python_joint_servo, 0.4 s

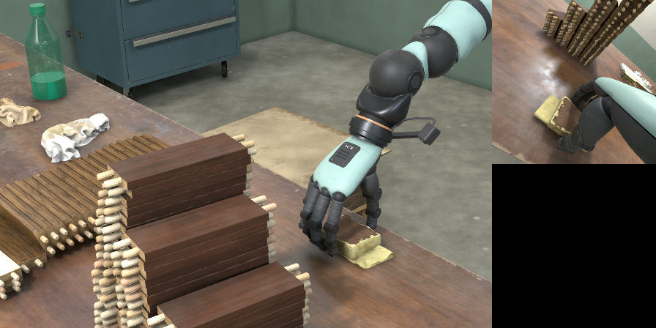R joints 8 -3 81 4 -44 2, 428 -58 24, -5 1 -100, 97 -22 -5, 72, tips 15 3 124, 24 90 126, 5 90 126, -15 91 122, -37 91 109. Torso joints 472. Base. Camera 1311 494 638, -69 -58 -43, -63 78 -4
arm.servo_j([0.138, -0.051, 1.413, 0.064, -0.765, 0.031])
arm.gripper.move(0.072)
arm.move_thumb(0.015, 0.003, 0.124)
arm.move_index(0.024, 0.090, 0.126)
arm.move_middle(0.005, 0.090, 0.126)
arm.move_ring(-0.015, 0.091, 0.122)
arm.move_little(-0.037, 0.091, 0.109)
torso.move(0.472)
base.move(0.000, 0.000, 0.000)

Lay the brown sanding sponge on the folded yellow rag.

arm.servo_j([0.132, -0.101, 1.623, 0.082, -0.925, 0.014])
arm.move_middle(0.005, 0.090, 0.125)
arm.move_little(-0.037, 0.090, 0.108)
